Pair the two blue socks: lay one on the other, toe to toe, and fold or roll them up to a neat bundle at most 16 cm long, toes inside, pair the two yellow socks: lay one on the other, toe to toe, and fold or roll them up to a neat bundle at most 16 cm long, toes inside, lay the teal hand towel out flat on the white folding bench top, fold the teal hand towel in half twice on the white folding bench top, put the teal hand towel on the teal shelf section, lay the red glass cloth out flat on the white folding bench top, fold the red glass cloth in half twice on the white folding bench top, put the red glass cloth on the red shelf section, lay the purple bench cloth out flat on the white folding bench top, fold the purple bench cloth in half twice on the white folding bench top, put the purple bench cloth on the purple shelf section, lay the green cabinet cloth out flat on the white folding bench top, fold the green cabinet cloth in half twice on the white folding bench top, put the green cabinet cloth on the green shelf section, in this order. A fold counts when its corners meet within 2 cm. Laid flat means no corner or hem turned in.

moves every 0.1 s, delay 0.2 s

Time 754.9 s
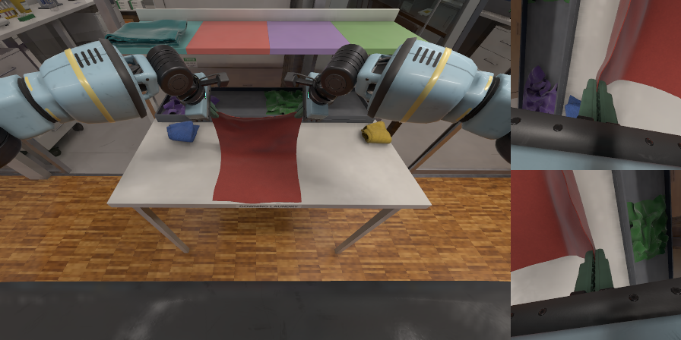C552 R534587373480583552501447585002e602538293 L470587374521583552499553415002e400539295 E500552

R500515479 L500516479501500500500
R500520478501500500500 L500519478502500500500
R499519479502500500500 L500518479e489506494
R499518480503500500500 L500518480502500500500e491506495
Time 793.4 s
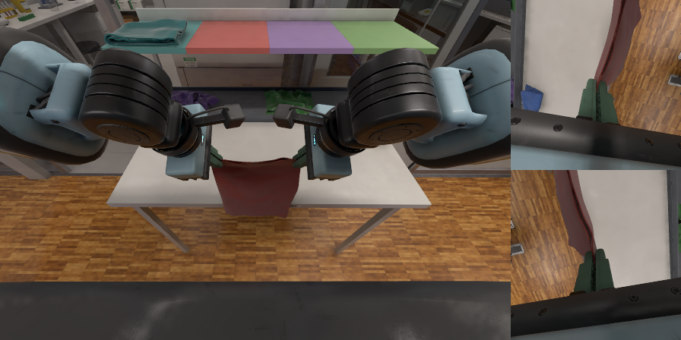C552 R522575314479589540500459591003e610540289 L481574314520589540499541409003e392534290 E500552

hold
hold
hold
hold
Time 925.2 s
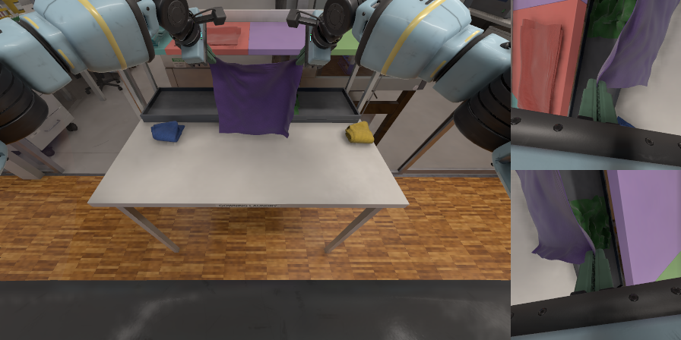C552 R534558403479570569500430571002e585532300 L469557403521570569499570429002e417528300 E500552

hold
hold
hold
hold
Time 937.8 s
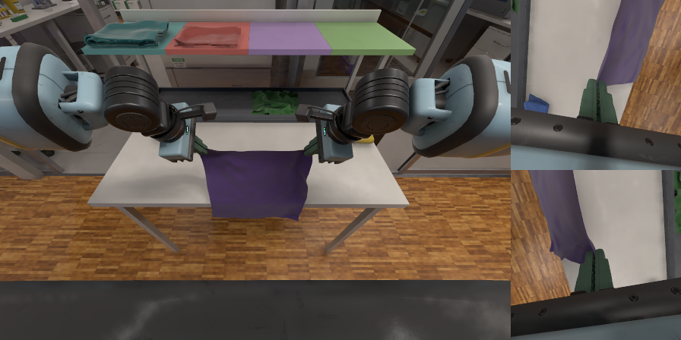C552 R534587334479589541500458591002e618536282 L467587335520589540499541409002e384528283 E500552

R500516524499500500500 L500515524
R500514524499500500500e489503508 L500514524499500500500
R499513524498500500500 L501513524498500500500
R500512525498501500500 L500514525498500500500
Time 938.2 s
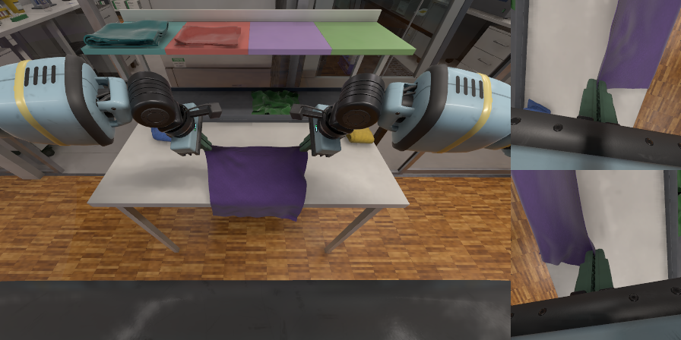C552 R534594345479590539500460592002e614540286 L467594346520590539499540408002e388532287 E500552

R500514525497501500500 L500515525497500500500
R500513526497500500500 L501513526497500500500
R500512526497500500500 L500512526497500500500e516506510
R500512525498500500500 L500512524498500500500e516506509
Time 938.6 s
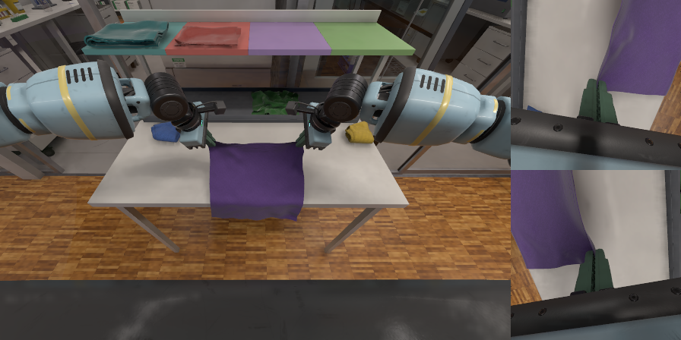C552 R534601356479591535501464593002e608543290 L467600357520592535499536407002e394536291 E500552

R500511522498500500500 L500510521498500500500e515508508
R500508519498500500500 L500508518498500500500e514507507
R500507512 L499507513498500500500
R500503508499500500500 L500504509
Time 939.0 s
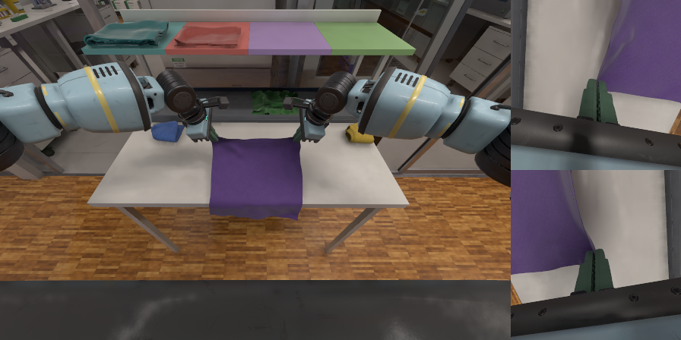C552 R534605366479593532500468595002e601546294 L468604367520593531499532405002e401539295 E500552

R500501503
L500501501
hold
hold
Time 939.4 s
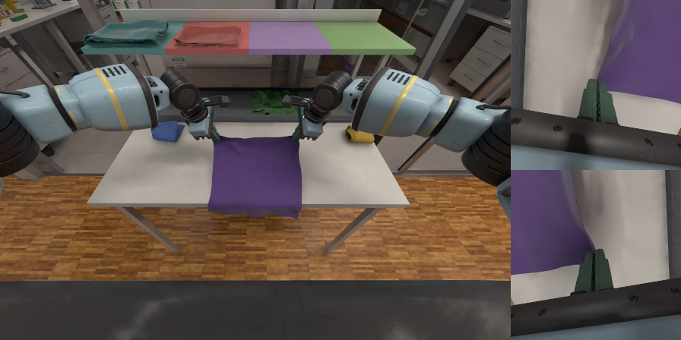C552 R534606369479593530500469595002e598547295 L468606369520593530499531405002e404541297 E500552

hold
hold
hold
B508500500
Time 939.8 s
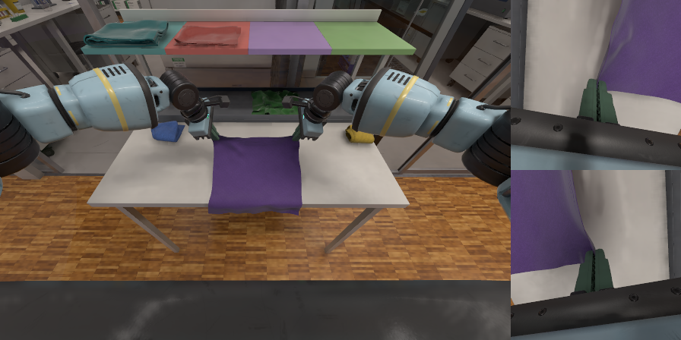C552 R534606369479593530500469595002e598547295 L468606370520593530499531405002e404541297 E500552

B522500500
B537500500
B544500500
B541500500
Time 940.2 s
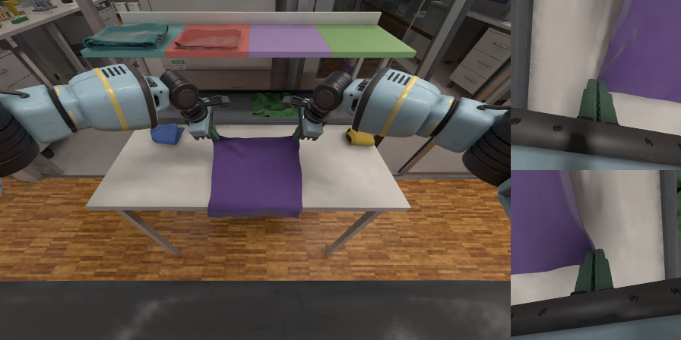C552 R534606369479593531500468595002e598547295 L468605370520593531499532405002e404541297 E500551

B528500500
hold
R500497496
hold
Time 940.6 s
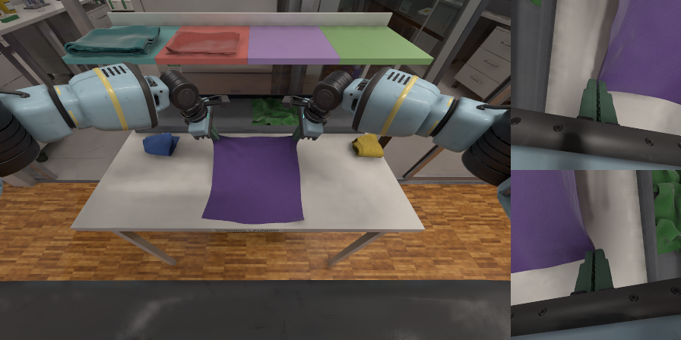C552 R534607368479593530500470595002e598547293 L468607369520593529499530405002e404541295 E500552

hold
hold
hold
hold
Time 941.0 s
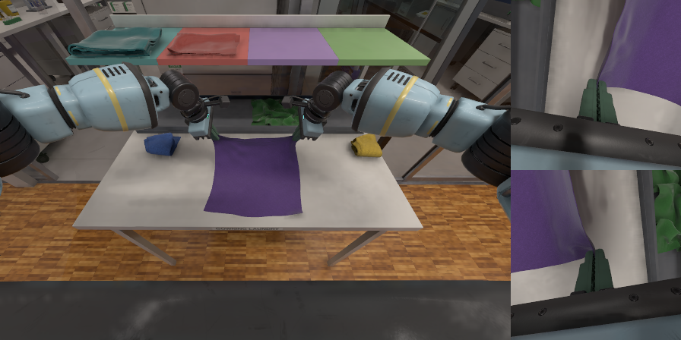C552 R534606369479593530500469595002e598547296 L468606370520593530499531405002e404541297 E500552

hold
hold
hold
hold
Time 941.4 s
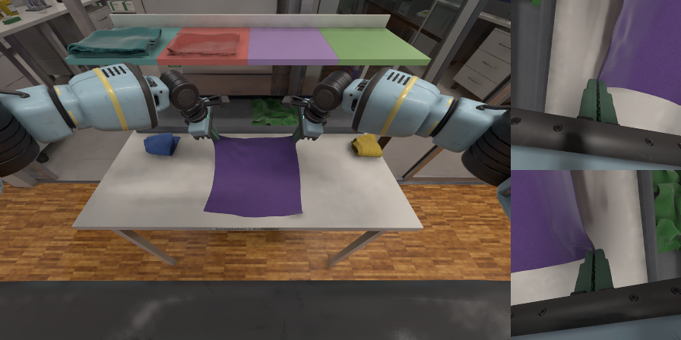C552 R534606369479593530500469595002e598547296 L467606370520593530499531405002e404541297 E500552

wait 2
R500500498 L500500498 B501500500
R500500495 L500500495 B504500500
R500500493 L500500493 B507500500
R500501492 L500501492 B510500500
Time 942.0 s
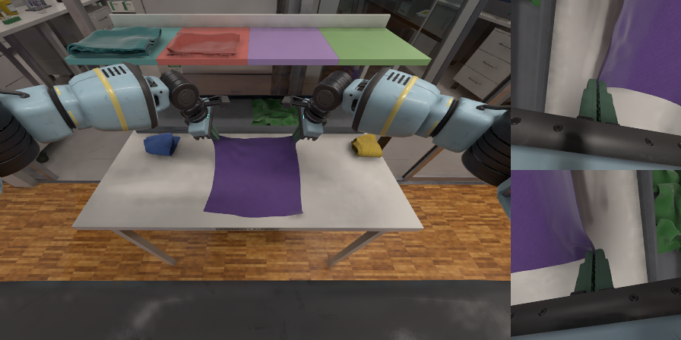C552 R534607369479593530500469595002e598547296 L468606369520593530499531405002e404541297 E500552

R500501489 L500501490 B511500500
R500500487 L500500487 B513500500
R500500486 L500500485 B514500500
R500500486 L500500485 B515500500
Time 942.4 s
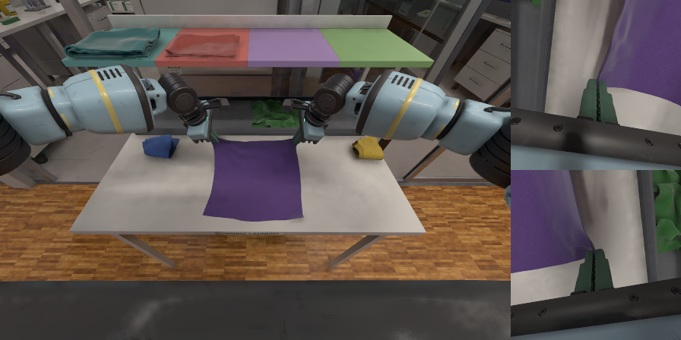C552 R534607365479593530500469595002e601547294 L467606366520593530499531405002e402541296 E500552

R500501485 L500501485 B515500500
R500500485 L500500485 B515500500
R500500485 L500500486 B515500500
R500500487 L500499487 B514500500
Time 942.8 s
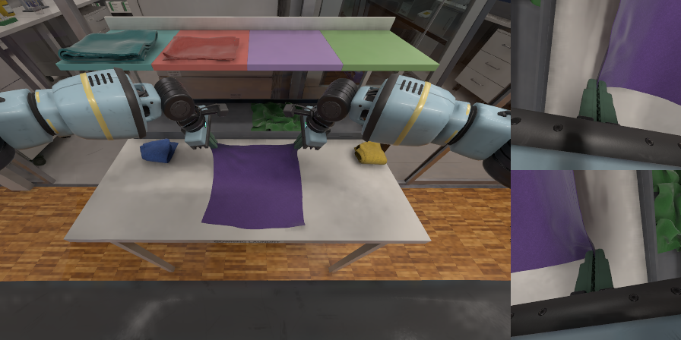C552 R534607358479593530500469595002e604547292 L467606359520593530499531405002e398540294 E500552

R500500489 L500500488e495495497 B512500500
R500500490 L499500490 B509500500
R500499491e504496498 L500500491 B507500500
R500500494 L501500494 B505500500
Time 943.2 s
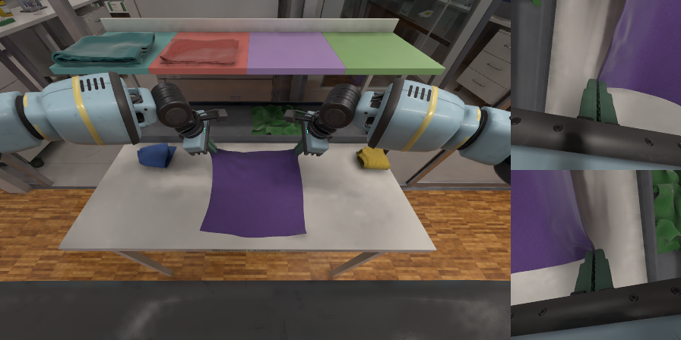C552 R534607353479593530500469595002e607547290 L467606353520593530499531405002e395539292 E500552

R500500497 L500500497 B503500500
hold
hold
hold
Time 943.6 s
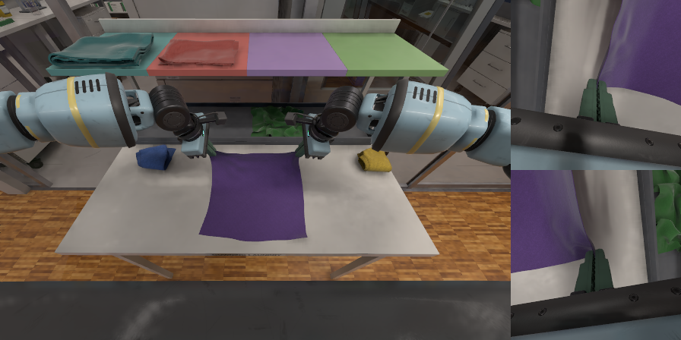C552 R534606350479593530500469595002e609545289 L467606351520593530499531405002e394538291 E500552

hold
hold
hold
hold
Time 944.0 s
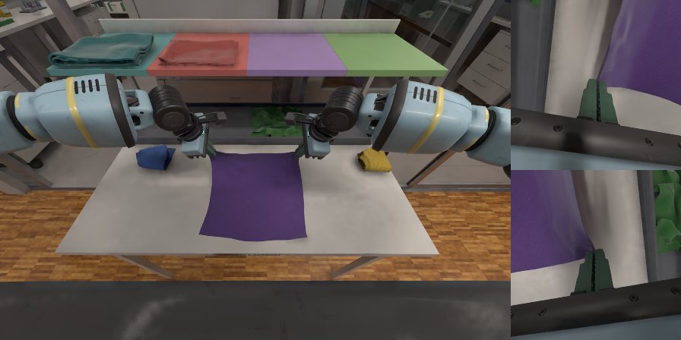C552 R534606350479593530500469595002e609545290 L467606351520593530499531405002e393538291 E500552

R500503501499500500500 L500503501499500500500
R500506503 L501506503498500500500
R500510507497500500500 L501511506497500500500
R501513509496500500500 L501514509497500500500
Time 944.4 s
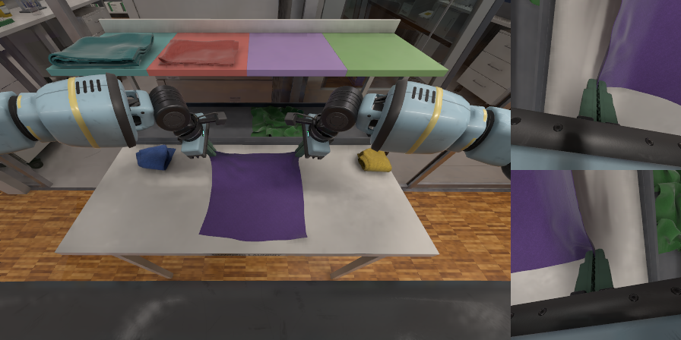C552 R534607351479593530500470595002e608546290 L467607351520593529499530405002e394538291 E500552

R502516510496500500500 L501517510496500500500
R501517511496500500500 L501518511495500500500
R500517512495501500500 L501518511494500500500
R500517511495501500500 L500517511495500500500
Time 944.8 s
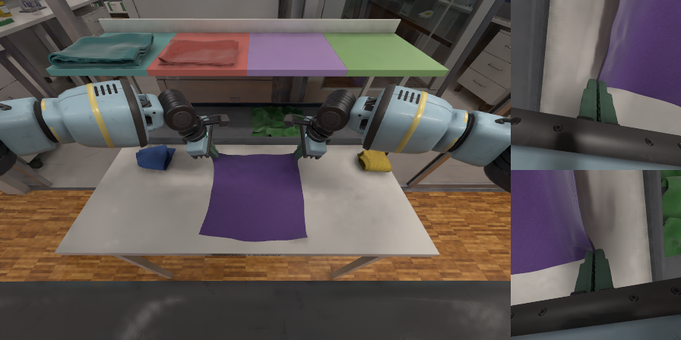C552 R535613354479595524500475597002e605548291 L468613355520595524499525403002e397542294 E500552

R501516511495500500500 L499516511495500500500
R501515510495500500500 L500516511495500500500
R500514510495500500500 L501515511495500500500
R500514510495500500500 L500515510495500500500
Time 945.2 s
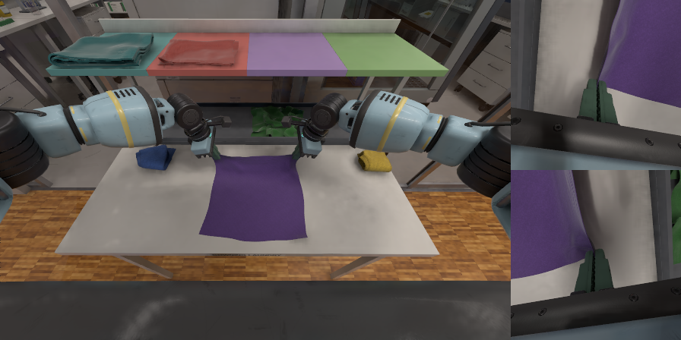C552 R535620359479596517501483599002e599553294 L468620360520597516499517401002e404547296 E500552

R500514510494500500500 L500514510495499500500
R500514509494500500500 L500514509495500500500
R500515508495500500500 L500514508494500500500
R500515508495500500500 L499514508494500500500
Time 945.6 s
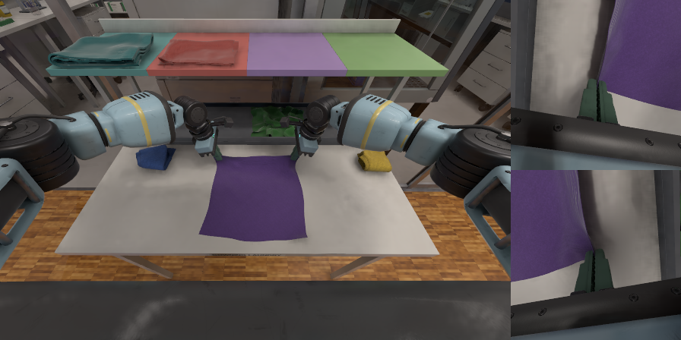C552 R535626364479597509501491600002e592557297 L468626364520598508499509400002e411553299 E500552

R500512507496500500500 L500512507496500500500
R500509504496500500500 L500509505497500500500
R500504502 L500505502
L500502500
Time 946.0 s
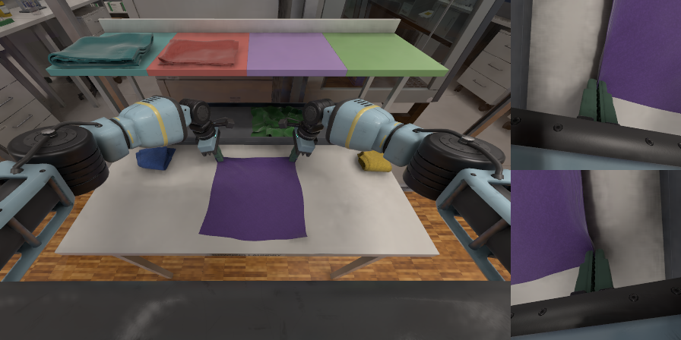C552 R535632366479598502501499600002e582561299 L468632367521598501499501400002e421558300 E500552

hold
hold
hold
R501501501500500500515 L500500501500500501514
R501501502500500500512 L500500502500500501512
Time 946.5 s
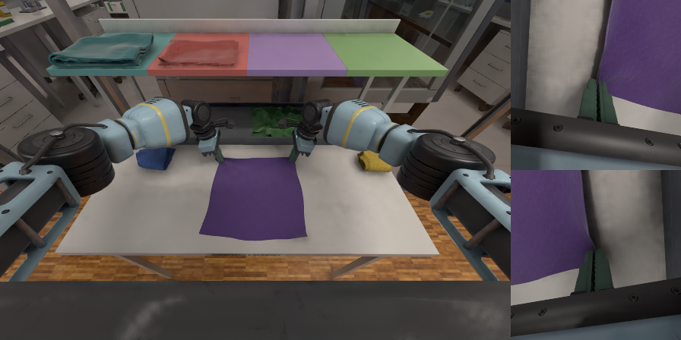C552 R535633367479598500501500600002e580561299 L468633368521598500499500400002e423559301 E500552

R500501503501500499500 L500500504501500500500
R500500504502500499503 L499500505501500500504
R500500505502500500500 L499500505502500500500
R500500506502500500512 L500500505502500500509
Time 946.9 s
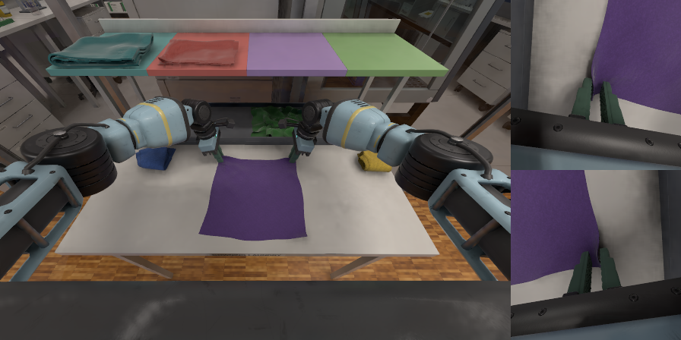C552 R535633368480598501501499600014e579562299 L468633369520598501499501400014e424559301 E500552

R500501506 L500500506502500500500
R500500507502500500507 L500500507502500500507
R500500507 L499499507502499500500
R500499507502500500507 L500499507502500500507
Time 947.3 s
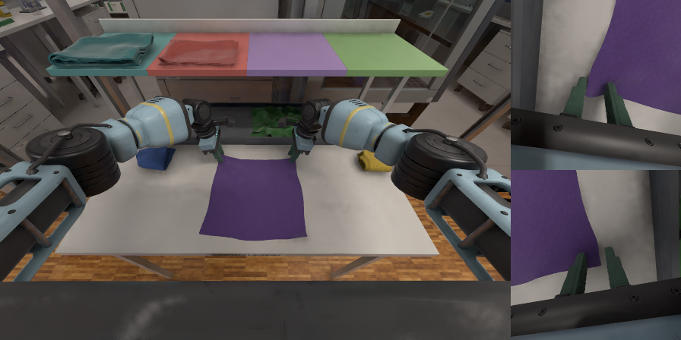C552 R535633370480598504501496600032e578562300 L468633371520598503499504400033e425559301 E500552

R500499506503500500500 L501499506503500500500
R500498505504500500500 L501499505503500500500
R501495504506500500500e512493499 L499495504506500501500e488491500
R500490502507500500500 L500490502508500500500e478486499
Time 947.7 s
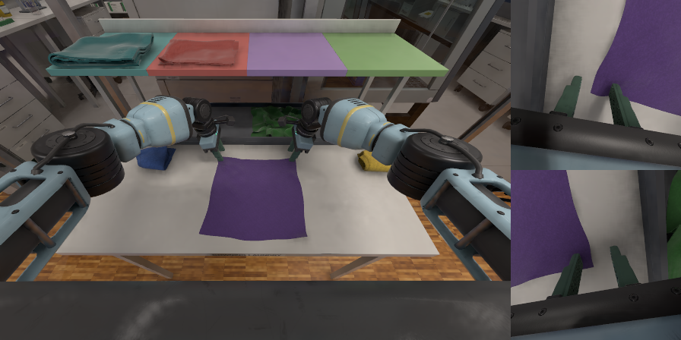C552 R535633373480598508501492600040e576562300 L468632374520598507499507400041e427559301 E500552

R501486500509500500500 L499487499509500500500
R500486497509500500500 L500486497509500500500
R500485492508500500500 L500485492508500500500
R500487484507500500500 L500486484507500500500
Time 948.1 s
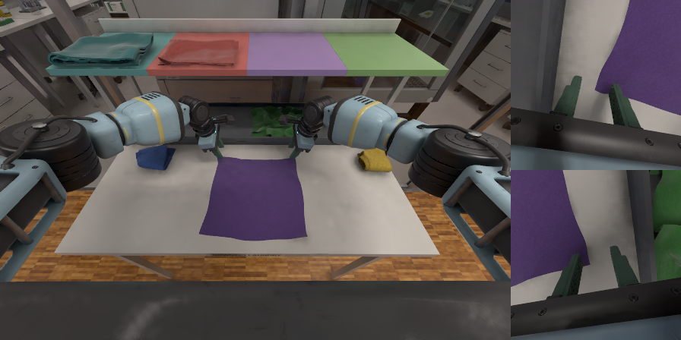C552 R536628374480596519500481598040e584558299 L468628374519596518499519402041e419555301 E500552

R500488474506500500500 L499488474506500500500
R500488467505500500500 L500488467505500499500
R500490463504500500500e529489487 L500490463504500499500e472485488
R499491465503500501500e525489488 L501491464503500500500
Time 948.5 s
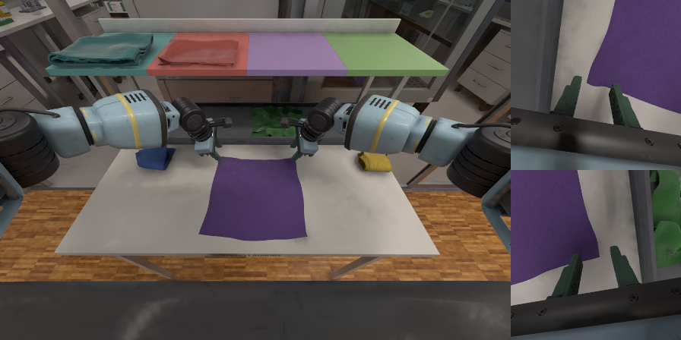C552 R535622365480594529501471596040e596554295 L467622366519594529499529404041e407548297 E500552

R499493472502500501500 L501493471502501500500
R500497480501500500500 L501497480501501500500
R500497491 L500498491
R500500497
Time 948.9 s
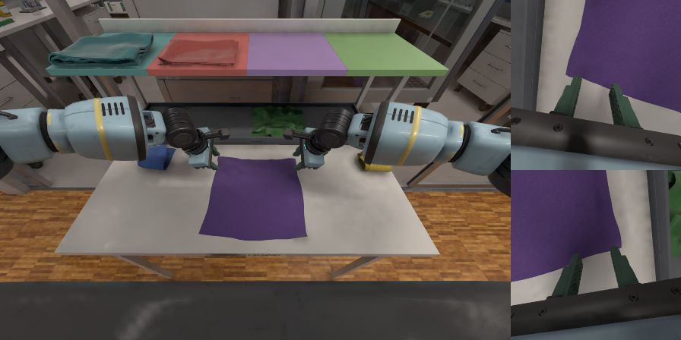C552 R535619352480592533501466594040e607550290 L468618352520592533499534406041e396543293 E500552

hold
hold
B499500500
B492500500
B478501500
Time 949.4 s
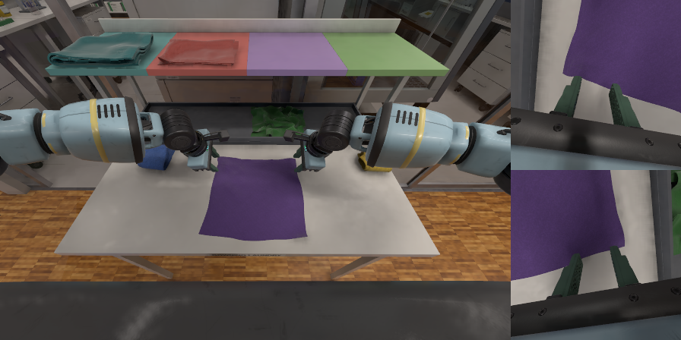C552 R535618350480592533501466594040e608550289 L468618351520592533499534406041e395543292 E500552

B462502500
B450502500
B443502500
B444502500
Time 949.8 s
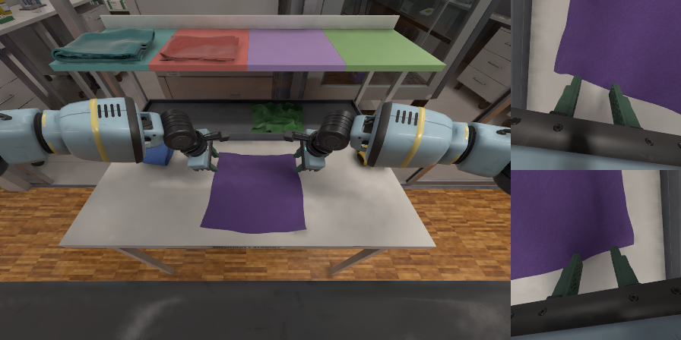C552 R535619350480592533501467594040e608550288 L468619350520592532499533406041e395542291 E500552

B450502500
R500501502 B461502501
B475501501
hold
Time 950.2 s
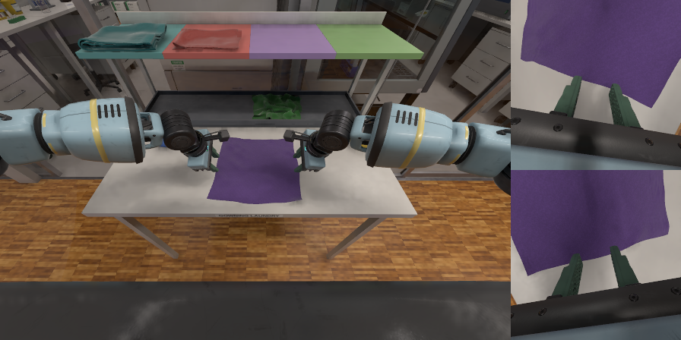C552 R535618350480592534501466594040e608550290 L468618351520592533499534406041e395543293 E500552

hold
hold
hold
hold
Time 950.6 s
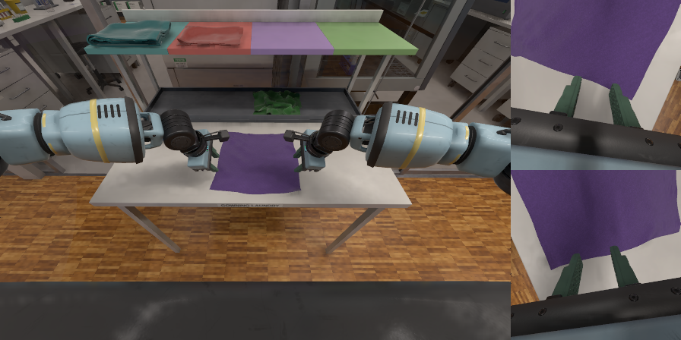C552 R535618350480592534501466594040e608550289 L468618351520592533499534406041e395543292 E500551

hold
hold
hold
hold
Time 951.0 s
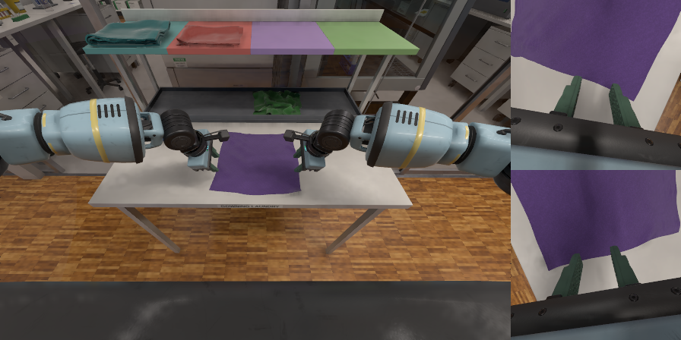C552 R535618350480592533501466594040e608550290 L468618351520592533499534406041e395543292 E500552

hold
R500502499501500499500 L500502499501500501500
R500505497502500499500 L499505498502500501500
R500508495503501498500 L499508497503499502500
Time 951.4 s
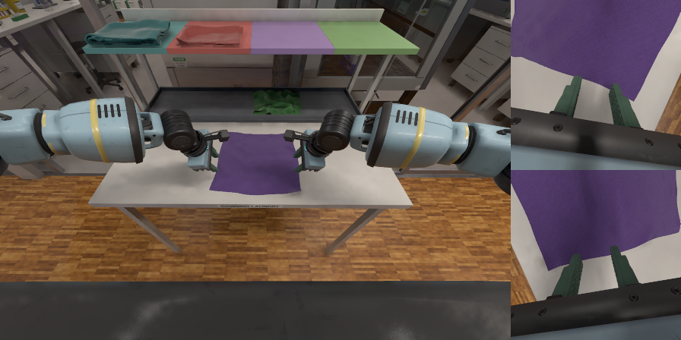C552 R535618350480592533501466594040e608550289 L468618351520592533499534406041e395543292 E500552

R501510494504502498500 L498509497504499502500
R500510493504501497500 L499511496504499503500
R500510493504501497500 L499511495504499503500
R500508494503501498500 L499508496503499502500
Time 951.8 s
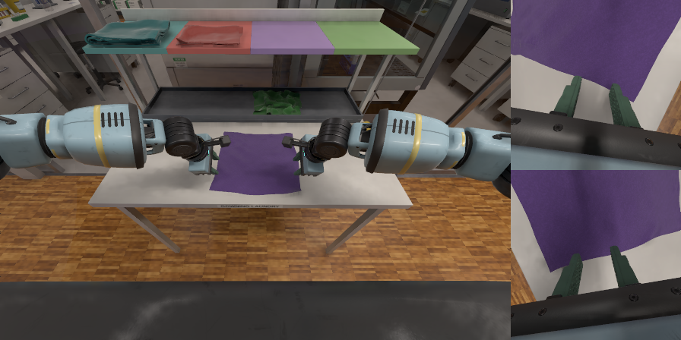C552 R535622348483591537501462593040e609551289 L467621350517591537498538407041e395544292 E500552

R501506495502501499500 L499506498502499501500
hold
R500501500
hold
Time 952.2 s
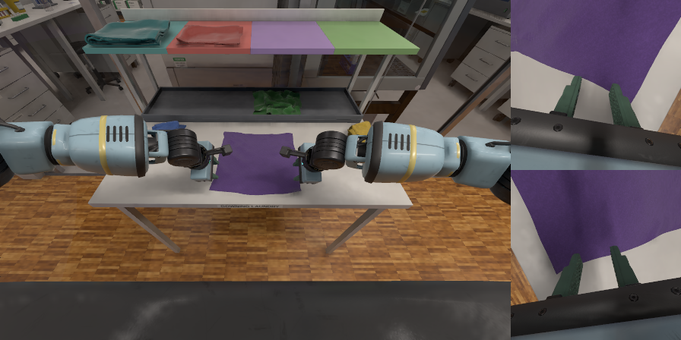C552 R535625346486590542501458591040e609553288 L467625348514590541499542409041e395546292 E500552

hold
R500500498
R501501496
R502502494
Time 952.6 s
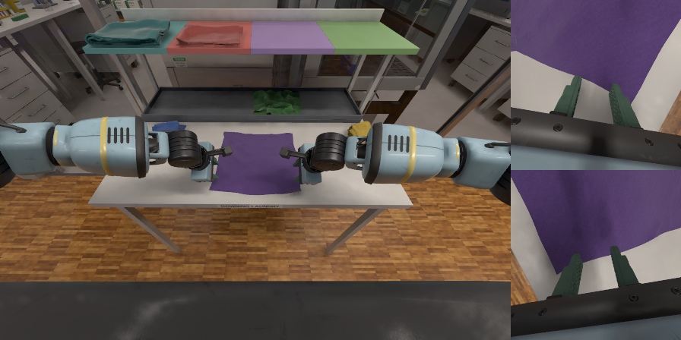C552 R535625346486590542501458591040e609554288 L467625348514590542499542409041e395546292 E500552

R502502493500499499500
R501502493
R501503493
R501506494
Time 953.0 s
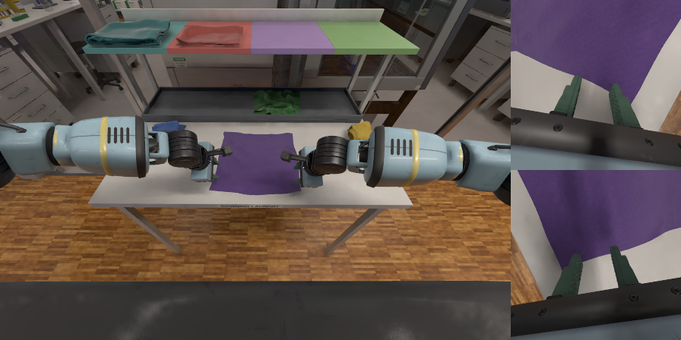C552 R536626343487590542500458591040e610554288 L467625348514590542499542409041e395546292 E500552

R501509496
R501511497
R501511497
R501510498
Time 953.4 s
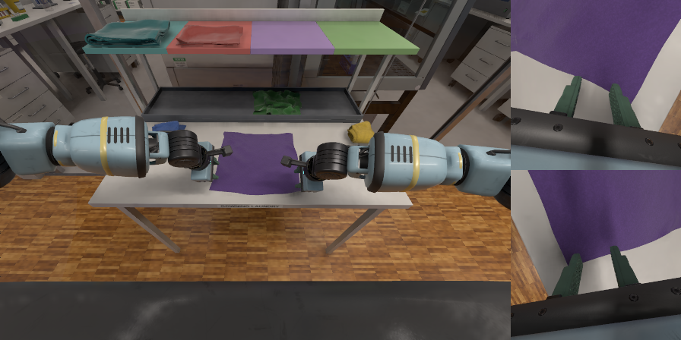C552 R536629341487590542500458591040e611555287 L467625348514590542499542409041e395546292 E500552

R501508499
R500504499
hold
hold
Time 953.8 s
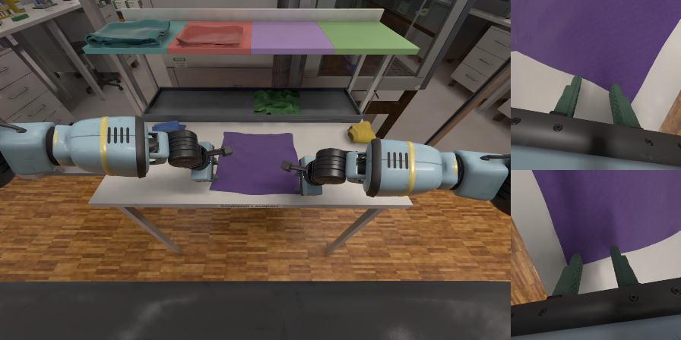C552 R537632340487590542500458591040e611557287 L467625348514590542499542409041e395546292 E500552

hold
hold
L500500500
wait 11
R499498501e499495502
R499493503
R498488505500501501500
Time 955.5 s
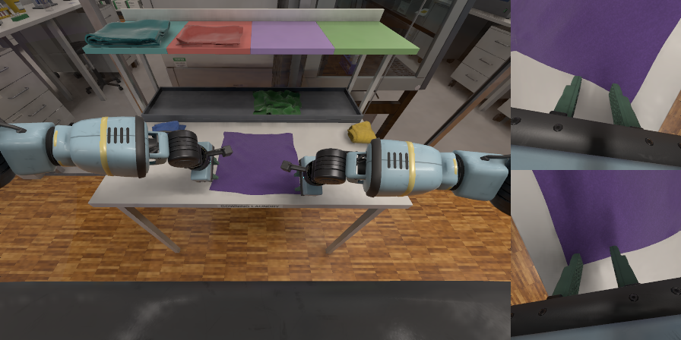C552 R537632340487590542500458591040e611557287 L467625348514590542499542409041e395546292 E500552

R497486506
R498490506
R498495507
R499498507
